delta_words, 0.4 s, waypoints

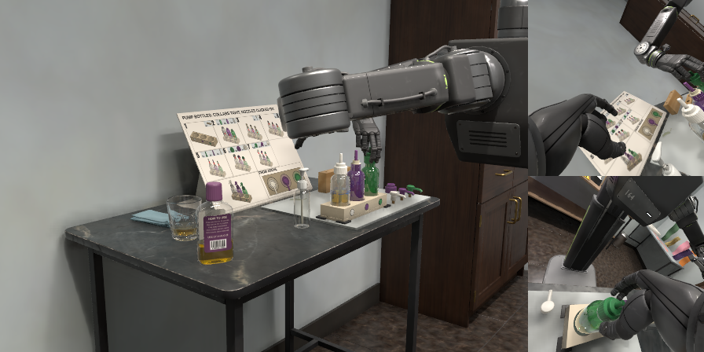R 285 250 1458, 0 100 0, 16 0 -99, 43, tips 12 11 104, 20 67 105, 5 67 105, -8 34 55, -18 33 50. L 82 175 1279, -7 77 64, 8 64 -76, 25, tips 6 -21 104, 17 -79 105, 5 -37 53, -9 -36 47, -17 -35 42. Base. Camera 397, 0 20 98, 100 1 0

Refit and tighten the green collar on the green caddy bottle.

R right 1 close 17t500510500i500495500m500494500r500500500l500500500 L right 0 open 1t500500500i500500500m500500500r500501500l500500500 B500500500
